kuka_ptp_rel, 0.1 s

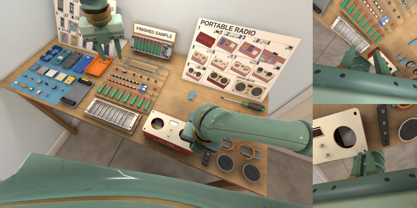R joints 54 32 -88 124 89 -114 142, 282 -96 104, 0 -1 -100, -24 -97 1, 8. L joints 109 44 -109 100 129 -96 102, 476 228 300, 0 0 -100, 33 -94 0, 43. Torso joints 415. Base. Camera 109 12 638, 52 9 -85, 17 -98 0

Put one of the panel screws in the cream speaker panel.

R: PTP_REL {A1 -0.62, A2 -0.16, A3 -0.10, A4 -0.48, A5 -0.90, A6 0.39, A7 -0.43}
R: GRIP(0.5)
